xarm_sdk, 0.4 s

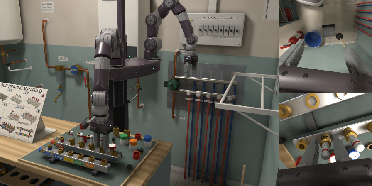R 355 -560 952, 0 0 -100, -98 -18 0, 35. L 324 257 1153, 0 0 -100, 0 100 0, 94. Base. Camera 1166 -1248 1505, -62 73 -28, 76 65 0
right.set_servo_cartesian([355.2, -559.7, 952.4, 179.9, 0.1, -79.4])
right.set_gripper_position(320)
left.set_servo_cartesian([323.7, 256.5, 1153.3, 180.0, -0.1, 180.0])
left.set_gripper_position(850)
base.move(0.0, 0.0, 0.0)

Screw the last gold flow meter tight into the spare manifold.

right.set_servo_cartesian([354.5, -559.7, 952.0, 179.9, 0.2, -70.9])
right.set_gripper_position(4)
left.set_servo_cartesian([323.7, 256.4, 1153.3, 180.0, -0.1, 180.0])
base.move(0.0, -0.2, 0.0)
